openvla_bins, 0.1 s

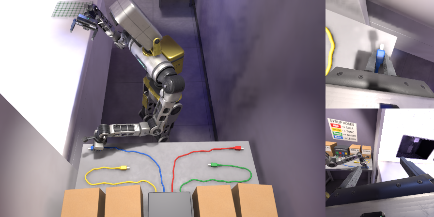R -463 -428 1295, -13 87 -48, -92 -29 -26, 110. L -406 232 1341, -45 54 71, -15 -83 54, 21. Base. Camera 1272, 1 -55 -84

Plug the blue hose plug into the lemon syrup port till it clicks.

128 128 128 128 128 128 255 128 127 125 128 128 128 0 128 128 128
